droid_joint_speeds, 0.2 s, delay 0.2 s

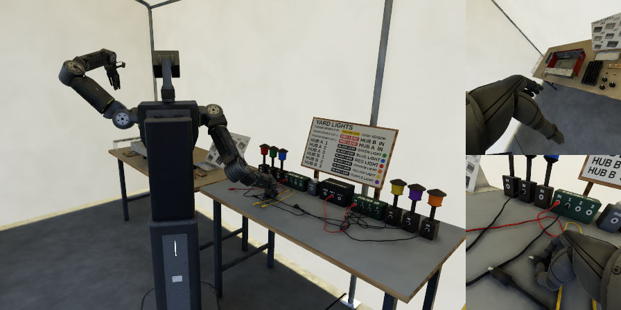R joints -47 13 44 91 80 -29 -10, 165 -525 818, 40 27 -88, 57 -82 0, 4, tips 15 26 90, 16 45 92, 6 38 53, -8 36 47, -18 35 43. L joints -8 131 34 97 116 -70 30, 478 306 1434, 0 0 -100, -100 0 0, 81, tips 13 10 103, 18 -89 104, 3 -90 105, -11 -90 102, -24 -88 86. Torso joints 861. Base. Camera -1462 -54 1570, 95 -16 -28, -16 -99 0

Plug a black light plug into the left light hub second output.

[0.00, 0.00, 0.00, 0.00, 0.00, 0.00, 0.00, 1.00, 0.000, 0.000, 0.000, 0.000, 0.000, 0.000, 0.000, 0.000, 0.000, 0.000, 0.000, 0.000, 0.000, 0.000, 0.000, 0.00, 0.00, 0.00, 0.00, 0.00, 0.00, 0.00, 0.00, 0.000, 0.000, 0.000, 0.000, 0.000, 0.000, 0.000, 0.000, 0.000, 0.000, 0.000, 0.000, 0.000, 0.000, 0.000, 0.000, 0.000, 0.000, 0.00]
